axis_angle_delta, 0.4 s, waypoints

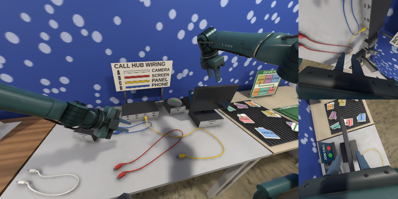R 552 -466 323, -3 -49 -87, -100 6 0, 46. L 444 16 167, 29 -65 -71, 62 -44 65, 21. Base. Camera 117 -18 505, 83 -17 -53, -20 -98 0

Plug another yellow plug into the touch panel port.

right position: -0.2 -5.1 -7.8; rotation: -0.68 -0.45 -0.58 0.9
left position: 0.0 0.0 0.0
